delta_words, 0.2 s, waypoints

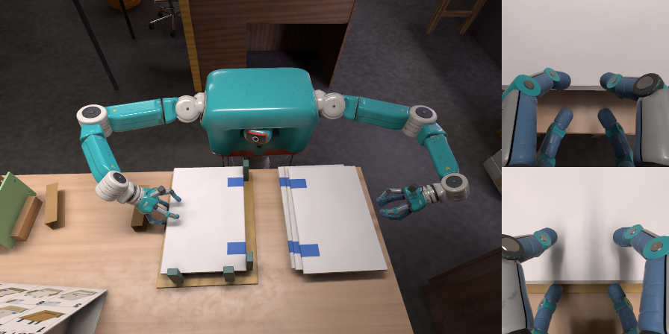R -255 881 427, 62 79 3, -53 44 -73, 74, tips 0 -43 123, 43 0 123, 0 44 123, -45 0 123. L 464 857 432, -82 57 -4, -44 -58 68, 42, tips 0 28 123, 28 0 123, 0 -28 123, -28 0 123. Base. Camera 955, 2 82 57, 100 -2 0

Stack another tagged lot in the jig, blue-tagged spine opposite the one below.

R left 15 up 10 tipaway 0 close 1t500500500i500500500m500499500r502500500 L right 1 open 1t500501500i500500500m500500500r500500499 B500500500
